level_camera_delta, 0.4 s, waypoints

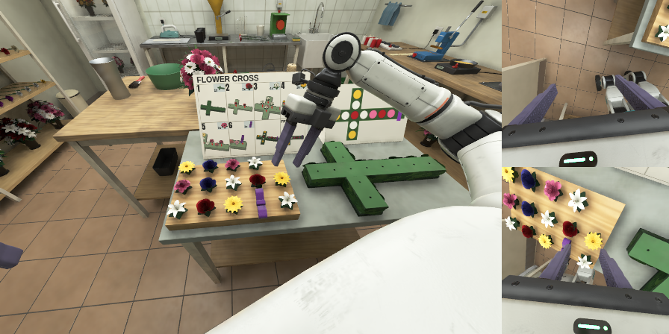R 101 328 333, -28 94 -20, 91 33 27, 62. L -401 255 39, 0 100 0, 90 0 44, 128. Base. Head -26 46. Camera 430, 0 73 69, 100 0 0

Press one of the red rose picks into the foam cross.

R421509493528465471500 L500501500 E500500
